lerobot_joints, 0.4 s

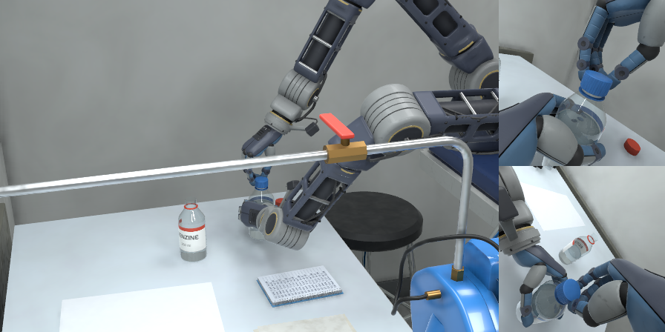R joints 1 36 -5 116 124 14 -136, 725 -144 139, 0 0 -100, 98 17 0, 4, tips 10 31 103, 17 56 106, 3 38 101, -10 43 103. L joints 10 78 28 81 74 50 -75, 714 -151 63, -50 -80 -34, -84 54 -1, 36, tips 13 -14 104, 19 -62 105, 4 -64 105, -9 -69 102. Torso joints 580. Camera 1086 1294 787, -21 -90 -38, -97 24 -2
{"right_j1.pos": 1.4, "right_j2.pos": 35.6, "right_j3.pos": -5.0, "right_j4.pos": 116.2, "right_j5.pos": 124.1, "right_j6.pos": 14.1, "right_j7.pos": -135.7, "right_grip.pos": 5, "right_thumb_x.pos": 9.8, "right_thumb_y.pos": 30.9, "right_thumb_z.pos": 102.6, "right_index_x.pos": 16.7, "right_index_y.pos": 56.2, "right_index_z.pos": 105.7, "right_middle_x.pos": 3.2, "right_middle_y.pos": 38.3, "right_middle_z.pos": 100.7, "right_ring_x.pos": -10.4, "right_ring_y.pos": 42.9, "right_ring_z.pos": 102.5, "left_j1.pos": 9.5, "left_j2.pos": 77.7, "left_j3.pos": 27.6, "left_j4.pos": 81.3, "left_j5.pos": 74.2, "left_j6.pos": 50.3, "left_j7.pos": -74.6, "left_grip.pos": 45, "left_thumb_x.pos": 13.0, "left_thumb_y.pos": -14.2, "left_thumb_z.pos": 103.6, "left_index_x.pos": 18.6, "left_index_y.pos": -61.7, "left_index_z.pos": 104.6, "left_middle_x.pos": 4.3, "left_middle_y.pos": -64.3, "left_middle_z.pos": 105.0, "left_ring_x.pos": -9.3, "left_ring_y.pos": -69.3, "left_ring_z.pos": 101.6, "t1.pos": 580.3}

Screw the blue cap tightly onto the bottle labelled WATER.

{"right_j1.pos": 1.3, "right_j2.pos": 35.5, "right_j3.pos": -5.1, "right_j4.pos": 116.3, "right_j5.pos": 124.0, "right_j6.pos": 14.1, "right_j7.pos": -135.6, "right_grip.pos": 0, "right_thumb_x.pos": 21.8, "right_thumb_y.pos": 60.4, "right_thumb_z.pos": 86.2, "right_index_x.pos": 17.0, "right_index_y.pos": 25.7, "right_index_z.pos": 91.8, "right_middle_x.pos": 3.6, "right_middle_y.pos": 36.3, "right_middle_z.pos": 99.5, "right_ring_x.pos": -10.4, "right_ring_y.pos": 42.8, "right_ring_z.pos": 102.5, "left_j1.pos": 9.1, "left_j2.pos": 78.0, "left_j3.pos": 27.4, "left_j4.pos": 80.9, "left_j5.pos": 74.0, "left_j6.pos": 50.0, "left_j7.pos": -74.3, "left_grip.pos": 27, "left_thumb_x.pos": 13.0, "left_thumb_y.pos": -50.1, "left_thumb_z.pos": 91.7, "left_index_x.pos": 17.3, "left_index_y.pos": -45.0, "left_index_z.pos": 101.4, "left_middle_x.pos": 4.1, "left_middle_y.pos": -54.4, "left_middle_z.pos": 101.5, "left_ring_x.pos": -9.6, "left_ring_y.pos": -62.4, "left_ring_z.pos": 100.9, "t1.pos": 579.9}
